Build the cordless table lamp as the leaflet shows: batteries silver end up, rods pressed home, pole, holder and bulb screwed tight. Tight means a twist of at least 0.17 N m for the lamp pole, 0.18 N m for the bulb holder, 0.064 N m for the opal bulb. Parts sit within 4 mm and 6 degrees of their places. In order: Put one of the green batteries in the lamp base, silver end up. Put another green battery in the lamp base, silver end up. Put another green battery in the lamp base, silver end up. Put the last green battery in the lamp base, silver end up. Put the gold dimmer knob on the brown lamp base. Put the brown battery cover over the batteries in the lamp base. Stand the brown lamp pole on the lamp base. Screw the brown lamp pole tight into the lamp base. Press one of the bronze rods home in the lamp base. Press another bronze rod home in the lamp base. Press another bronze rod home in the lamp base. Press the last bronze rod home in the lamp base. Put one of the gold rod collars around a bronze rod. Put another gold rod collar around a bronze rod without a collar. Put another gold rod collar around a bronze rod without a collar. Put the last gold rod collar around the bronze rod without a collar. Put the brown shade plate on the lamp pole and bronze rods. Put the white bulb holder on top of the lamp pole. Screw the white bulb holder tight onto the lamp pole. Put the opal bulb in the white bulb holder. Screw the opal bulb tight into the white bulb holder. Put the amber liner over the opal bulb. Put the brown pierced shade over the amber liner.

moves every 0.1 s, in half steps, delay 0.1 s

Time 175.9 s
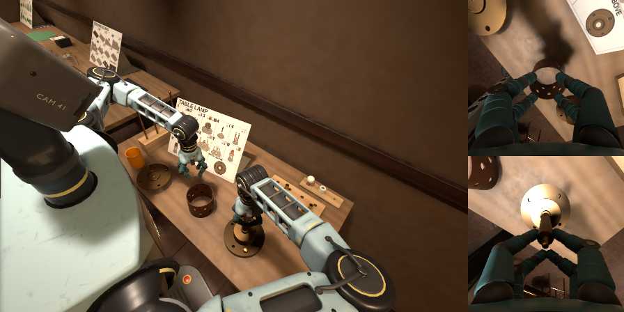C547 R515668335500600500596499473016t518484630i519515631m481506628r481495628e547595268 L462669386501600499595500531027t519522631i519479631m481479631r481521631e396591412

R483498510502646500500
R486498515502648500500
R489498518502648500500
R493498521500648500500e492514516
R498498522500648500500
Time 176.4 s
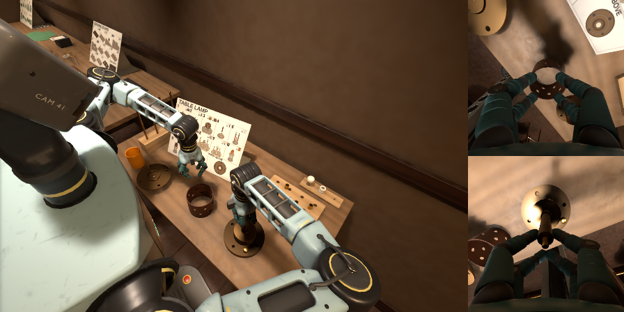C547 R510668338500600500521500402016t518484631i519515631m481506628r481495628e545600271 L462669385501600499595500531027t519522631i519479631m481479631r481521631e396591412

R503498521500648500500
R510498519502648500500
R514500518502648500500
R519500513500646498500
R522500510500646500500
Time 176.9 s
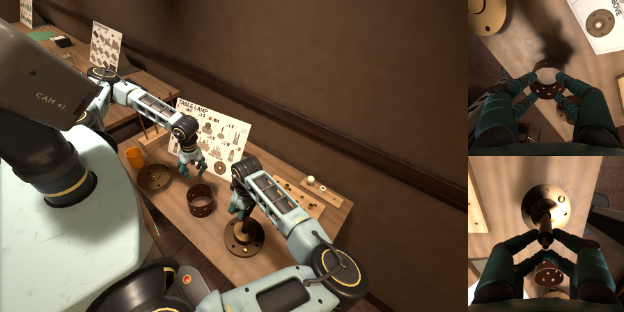C547 R511668343500600500429500429016t518484630i519516631m481506628r481495628e543603274 L462669386501600499595500531027t519522631i519479631m481479631r481521631e396591412

R524500504500646500500
R527498499500648500500
R526498494500648498500
R525500490500644500500
R522500487500626500500
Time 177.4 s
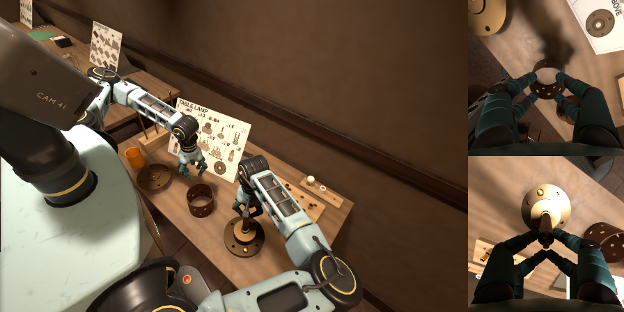C547 R517669345500600500408500540016t518484630i519516631m481506628r481495628e542608272 L462669386501600499595500531027t519522631i519479631m481479631r481521631e396591412

R516498487500600500500
R511498490500562498500
hold
hold
R503500497500502500500
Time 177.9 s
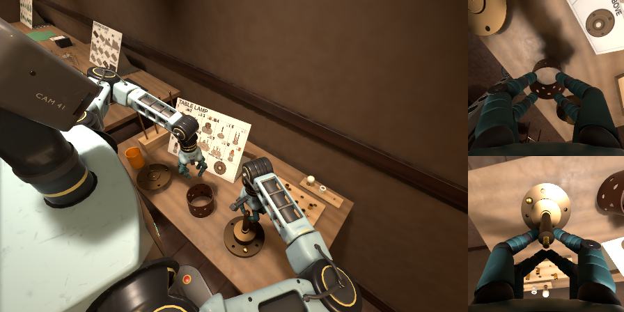C547 R520668344500600501436500577016t518485630i519516631m481506628r481495628e542611270 L462669385501600499595500531027t519522631i519479631m481479631r481521631e396591412

hold
hold
R500500498
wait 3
R500500498500500500500t501511496i499479491
hold
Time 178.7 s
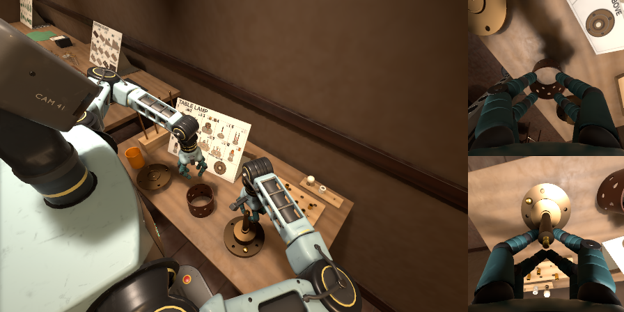C547 R520669344500600500437500577016t518484630i519516631m481506628r481495628e542611270 L462669385501600499595500531027t519522631i519479631m481479631r481521631e396591412

hold
hold
R501498496500498500500t500508497i499485494m500493497r500507497
R501498496500496500500t500502499i500495498m500498499r500502499
R500498498500494500500t500499500i500501500m500501500r500499500
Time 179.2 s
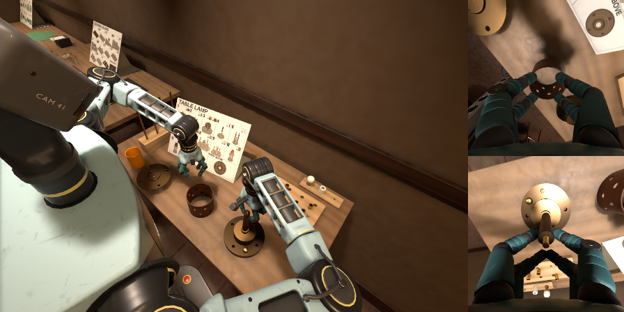C547 R520669344500600500436500577016t519484630i519516631m481507628r481495628e542611270 L462669385501600499595500531027t519522631i519479631m481479631r481521631e396591412

R500500498500488498500t500497500i500503500m500503500r500497500
R496500501500468498500t500495500i500505500m500507500r500493500
R493500502500444500500t500494500i500505500m500510502r500489502
R486498505500410500500t500497500m500510502r500489502
R482498506500386500500i500501500m500508502r500491502
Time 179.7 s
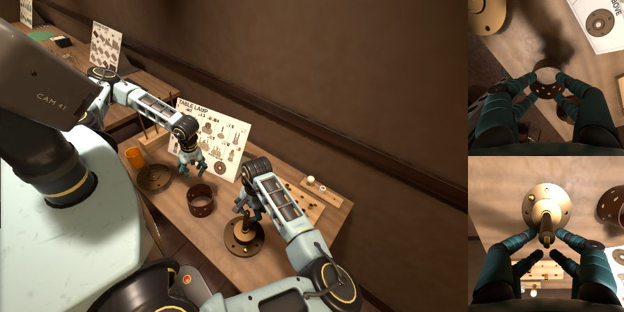C547 R519669345500600500416500555029t519478631i519523631m481516629r481484629e542609271 L463669385501600499595500531027t519522631i519479631m481479631r481521631e396591412

R479500503500370500500i500499500
R477498500500364500500i500499500m500503501r500496501
R479498495500362500500
R479498493500362500500
R481498487500362500500
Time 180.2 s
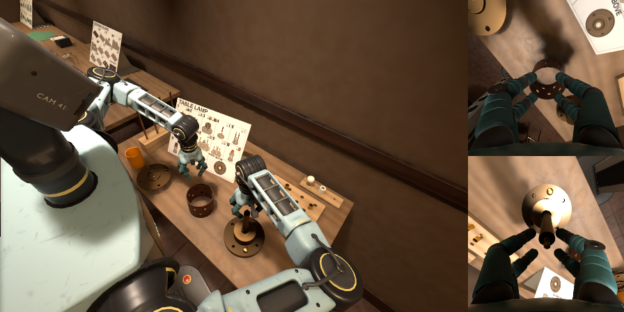C547 R514668345500600500405500469028t519478631i519522631m481521631r481479631e543607273 L462669385501600499595500531027t519522631i519479631m481479631r481521631e396591412

R482498483500362500500m500501500
R487498480500362500500
R489500477500362500500
R496500476500362500500
R498500475500362500500
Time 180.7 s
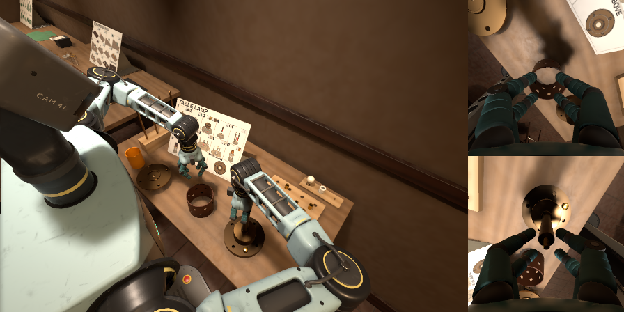C547 R510669340500600500488500401028t519478631i519522631m481522631r481478631e544602272 L462669385501600499595500531027t519522631i519479631m481479631r481521631e396591412

R505500474500362500500
R508498477500362500500
R512498478500362500500e509474488
R515498481500362500500
R518500486500362500500
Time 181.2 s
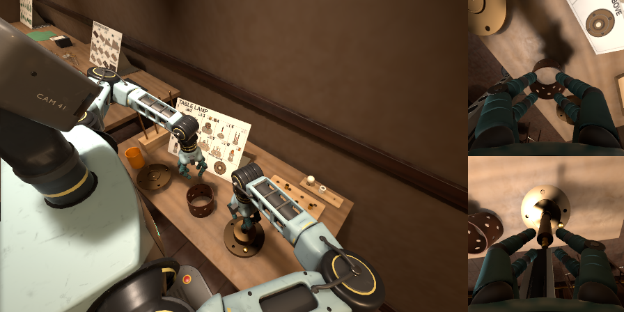C547 R513669336500600500572500431028t519478631i519522631m481522631r481478631e546599270 L462669385501600499595500531027t519522631i519479631m481479631r481521631e396591412

R519498488500362500500
R520498493500362498500
R521498497500360498500
R520500503500360498500
R520500509500364500500
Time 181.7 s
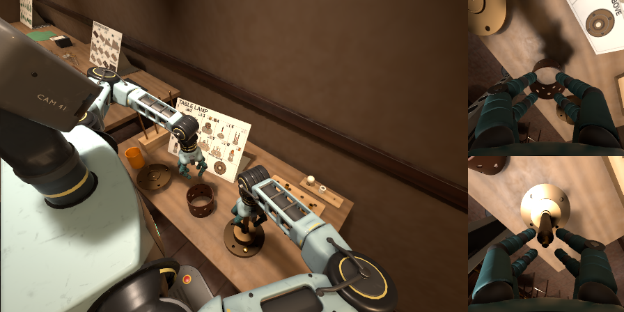C547 R518668335501600501593499537028t519478631i519522631m481522631r481478631e547594267 L462669385501600499595500531027t519522631i519479631m481479631r481521631e396591412

R516500510498382500500
R510498509498406500500
R505498503500442500500
hold
hold
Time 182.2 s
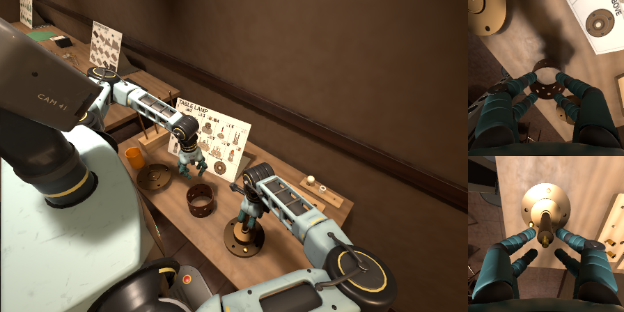C547 R521668337500600500554500584028t519478631i519522631m481522631r481478631e547593269 L462669386501600499595500531027t519522631i519479631m481479631r481521631e396591412

hold
hold
Rt500511500i500489500m500489500r500511500
hold
R499498498500504500500t500501500i500496499m500497499r500503499
R499498498500510500500t500506496i500487494m500490495r500509495
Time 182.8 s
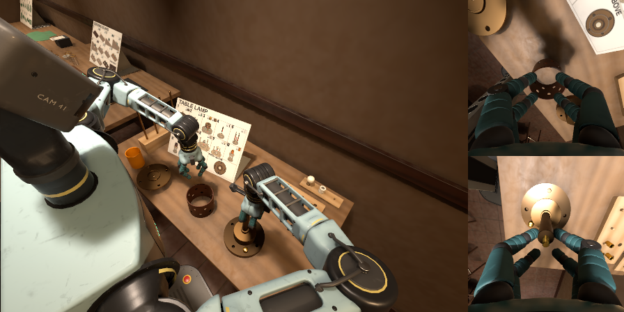C547 R521668337500600500553500585018t519483632i519517632m481514631r481486631e547593269 L462669385501600499595500531027t519522631i519479631m481479631r481521631e396591412

R495500495500530500500t500514492i500476487m500481489r500519489
R492500492500554500500t500519491i500470484m500475486r500525486
R486498490500586500500i500472485m500483490r500518490
R482498489500612500500t500519492i500471485m500483491r500517491e500502498
R477498492500628500500
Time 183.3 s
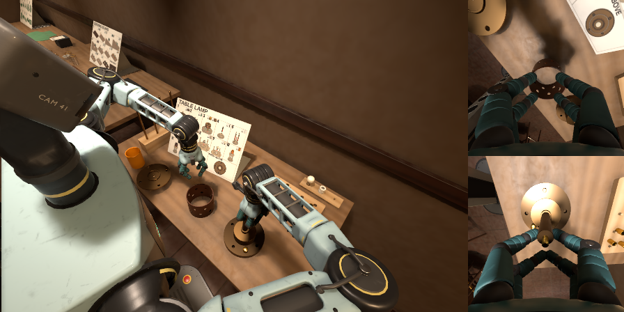C547 R520669336500600500580500560015t519484630i519515630m481505626r481495626e547594268 L463669385501600499595500531027t519522631i519479631m481479631r481521631e396591412

R476498496500632500500r500517490
R475498500502634500500
R476498504502636500500
R479498511502636500500
R480498513500636500500
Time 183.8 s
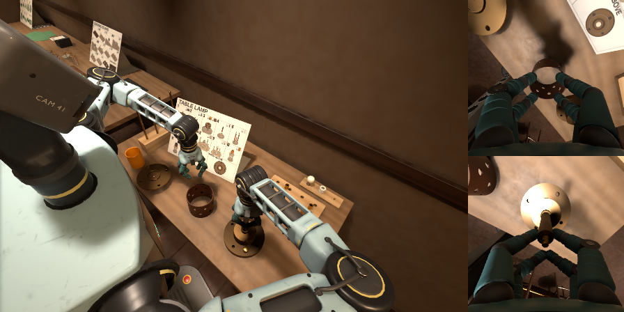C547 R514669334500600500594500467015t519484630i519515630m481505627r481495626e546597269 L462669385501600499595500531027t519522631i519479631m481479631r481521631e396591412

R485498519500636500500
R488498522500636500500
R494498523500636498500
R500498525502634499500
R504498524502634499500i500470483m500482490
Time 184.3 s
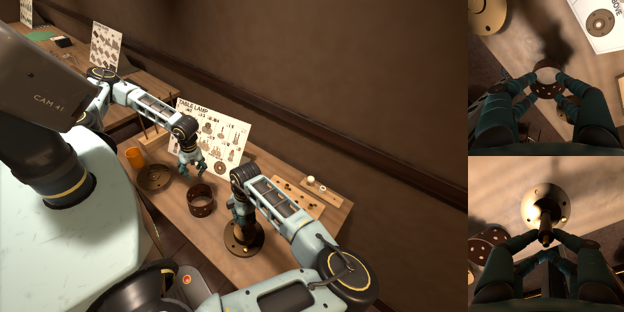C547 R510669338500600499522499403015t519485629i519516631m481505627r481495626e544601273 L462669385501600499595500531027t519522631i519479631m481479631r481521631e396591412

R509498523502630499500
R510498517502606500500
R512498511502578500500
R511498507500558498500
R509498504500550498500
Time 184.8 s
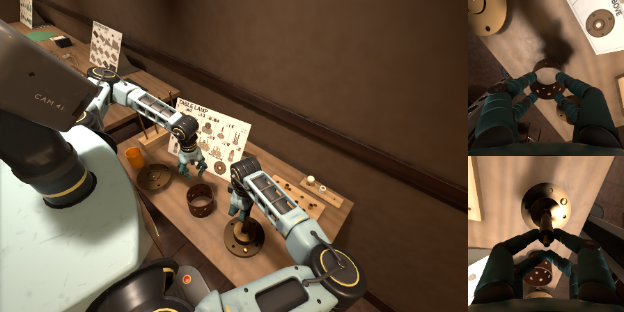C547 R510669343499600500446499416015t519485629i519516631m481505627r481495626e543604274 L462669386501600499595500531027t519522631i519479631m481479631r481521631e396591412

R510498502500548498500
R512498503500546500500e500498500
R512498501500546500500
R512498501500546498500
R512498501500546498500
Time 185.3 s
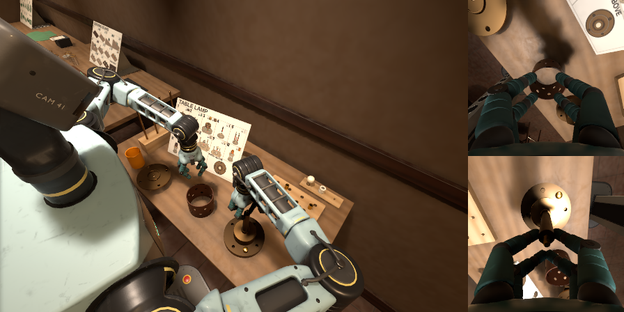C547 R512669345499600500420499440015t519485629i519516631m481505627r481495626e543605274 L462669386501600499595500531027t519522631i519479631m481479631r481521631e396591412

R512498501500546498500
R511498499500548498500
R511498499500548498500
R511498497500546500500t500517493i499469482
R511498497500546500500
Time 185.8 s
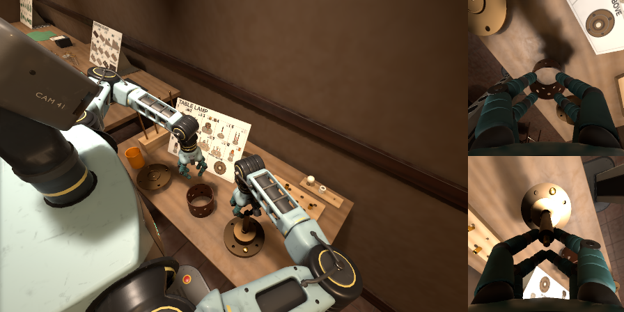C547 R513669346499600500405500468015t519485629i519516631m481505627r481495626e542606274 L462669386501600499595500531027t519522631i519479631m481479631r481521631e396591412

R511498497500546500500
R512500495500548498500
R510500494500546498500
R510498494500546500500
R510498494500546500500
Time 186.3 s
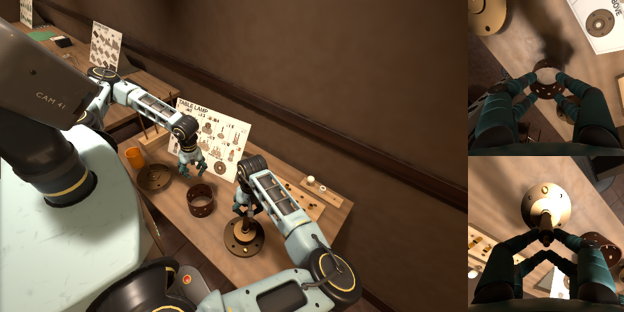C547 R515669346500600501400500505015t518485630i519516631m481505627r481495626e542607273 L462669386501600499595500531027t519522631i519479631m481479631r481521631e396591412

R510498494500548500500
R510498492500548500500i499469482
R508498492500546500500i499469482
R508498492500546500500i499469482
R508498492500546500500i499469482
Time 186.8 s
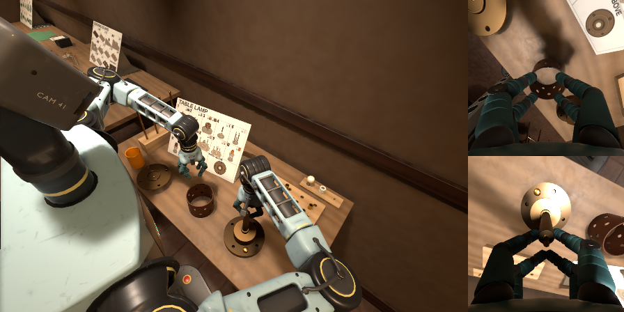C547 R517669346499600501407499536015t518485630i519516631m481505627r481495626e542609272 L462669386501600499595500531027t519522631i519479631m481479631r481521631e396591412

R507498489500546500500i498469482
R507500489500546500500i498469482
R507500489498546500500i498469482
R504498491498544500500i498469482
R504498493500532500500i498469482
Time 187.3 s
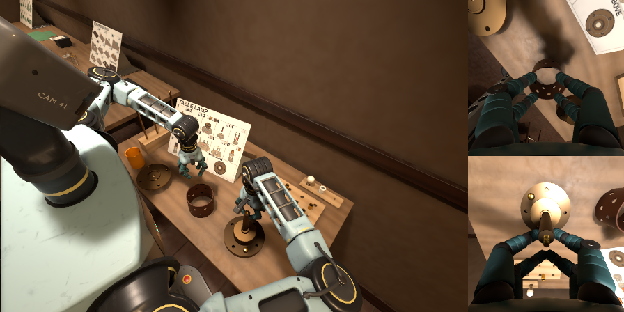C547 R519669345500600501426499568015t518485630i519516631m481505627r481495626e542610270 L462669386501600499595500531027t519522631i519479631m481479631r481521631e396591412

Ri498469482
Ri498469482
Ri498469482
Ri498469482
R499498496i498469482
R500498494500506500500i498469482
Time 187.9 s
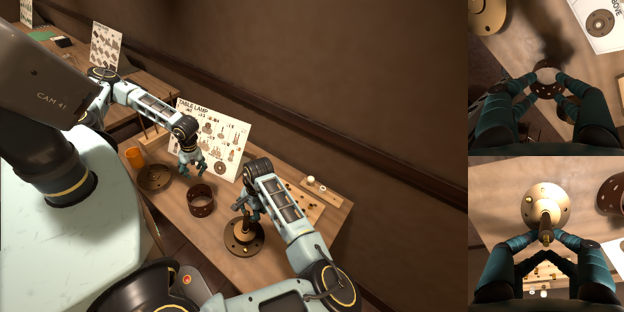C547 R520669344500600501434499575015t518485630i519516631m481505627r481495626e542611270 L462669386501600499595500531027t519522631i519479631m481479631r481521631e396591412

R501498494500518500500i498469482
R501498494500520500500i498469482
R500498494500516500500i497469482
Ri497469482
Ri497469482
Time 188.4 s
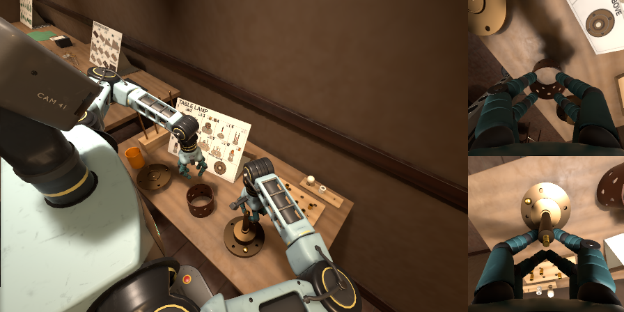C547 R520669344500600501441499581015t518485630i519516631m481505627r481495626e542611269 L462669385501600499595500531027t519522631i519479631m481479631r481521631e396591412

Ri497469482
Ri497469482
Rt501513495i498476488m500487493r500513493
Rt500504499i499491497m500495498r500505498
R497500495500500500500t500499500i500501500m500501500r500499500
R497500495500496500500t500497500i500503500m500503500r500497500
R499500498500488500500t500496500i500504500m500504500r500496500
R496500501500468500500
R493498504500442500500t500499500
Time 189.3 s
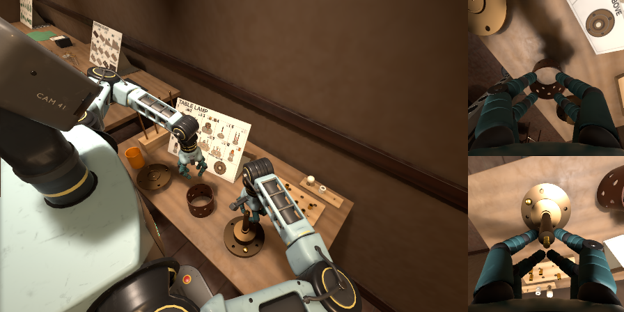C547 R520669344500600501436499577024t517480630i519520631m481509627r481490627e542611270 L462669385501600499595500531027t519522631i519479631m481479631r481521631e396591412

R488498507500410500500t501499500i500501500m500507502r500493502
R484498506500384498500i500501500m500509503r500491503
R481498503500368498500t501498501m500509503r500491503e502478517
R477498500500362500500i500501500m500507502r500493502e504472516
R476498496500360500500e503476513
